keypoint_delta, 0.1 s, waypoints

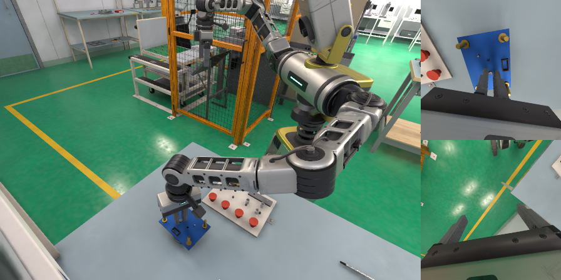R -14 288 952, 0 100 0, 21 0 -98, 110. L -58 581 357, 0 100 0, -88 0 -47, 12. Base. Camera 647, 3 61 79, 100 -6 0

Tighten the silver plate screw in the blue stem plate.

R500500500 L499500500507500494497500508 B500500500
